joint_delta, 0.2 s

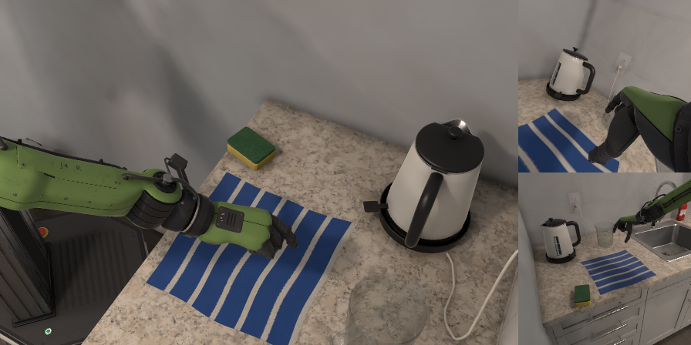R joints -36 89 91 -16 114, 482 -563 156, 35 4 -94, 83 -48 29, 52, tips 15 1 124, 16 93 125, 6 44 74, -10 40 66. Torso joints 861. Camera 327 -1035 951, 18 60 -78, 96 -29 0

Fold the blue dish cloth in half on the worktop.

R549429521407475494t500504500i500494500m500500499r500500500 T498
